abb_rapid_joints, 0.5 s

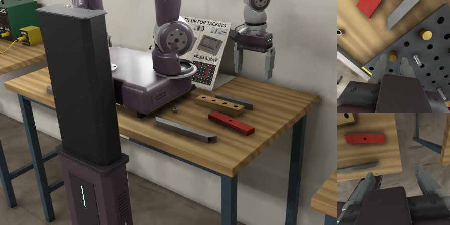R joints 41 -1 19 131 0 31 -41, 244 -349 1118, -1 0 -100, 0 -100 0, 94. L joints 44 27 34 101 -1 18 -2, 308 432 976, 0 1 -100, 66 -75 0, 35. Torso joints 834. Base. Camera -872 -970 1603, 68 59 -44, 64 -77 -5
T_ROB_R: MoveAbsJ [40.9,-1.4,19.5,131.2,-0.4,31.4,-40.5], vmax, fine, tool0;
T_ROB_R: g_MoveTo 94.0;
T_ROB_L: MoveAbsJ [44.4,26.9,33.8,101.1,-0.7,17.6,-2.5], vmax, fine, tool0;
T_ROB_L: g_MoveTo 35.0;
Set_torso [834.2];
Set_base [0.0,0.0,0.0];

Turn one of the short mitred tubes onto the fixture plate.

T_ROB_R: MoveAbsJ [41.1,-1.5,19.5,131.2,-0.3,31.4,-40.9], vmax, fine, tool0;
T_ROB_L: MoveAbsJ [44.1,45.9,23.8,77.3,-0.1,32.6,-35.1], vmax, fine, tool0;
T_ROB_L: g_MoveTo 45.8;
